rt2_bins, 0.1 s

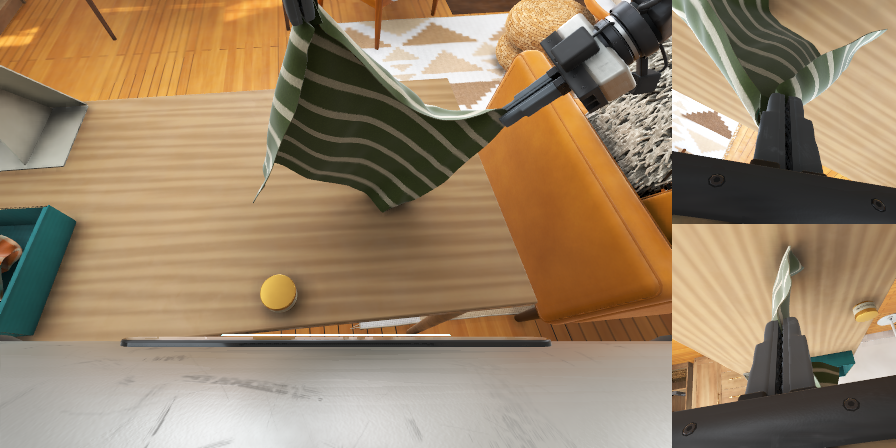R 448 -259 204, -7 59 -80, -99 -11 0, 2. L 405 34 373, 13 -13 -98, -32 93 -16, 2. Base. Head 0 63. Camera 103 0 521, 45 0 -89, 0 -100 0

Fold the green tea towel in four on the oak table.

0 129 122 133 121 127 128 254 128 128 126 131 129 115 255 128 128 128 128 128
